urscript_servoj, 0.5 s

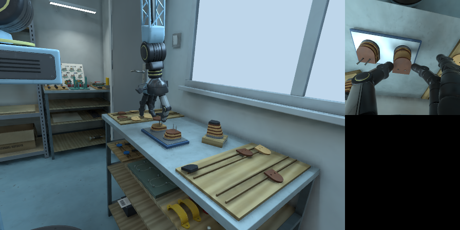R joints 8 38 15 133 -86 8 -8, 558 57 90, 16 3 -99, -13 99 1, 46, tips 0 -36 176, 30 95 177, 0 33 178, -30 95 176. Torso joints 554. Base. Camera 134 -631 307, 57 78 -25, 81 -58 7
servoj([0.1333, 0.6584, 0.2674, 2.3251, -1.4970, 0.1423, -0.1472])
rq_move(179)
set_thumb([0.000, -0.036, 0.176])
set_index([0.030, 0.095, 0.177])
set_middle([0.000, 0.033, 0.178])
set_ring([-0.030, 0.095, 0.176])
set_torso([0.554])
set_base([0.000, 0.000, 0.0000])

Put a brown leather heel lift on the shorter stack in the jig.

servoj([0.1126, 0.6844, 0.2427, 2.3214, -1.6850, 0.1327, 0.0394])
rq_move(203)
set_thumb([0.000, -0.030, 0.175])
set_middle([0.000, 0.023, 0.176])
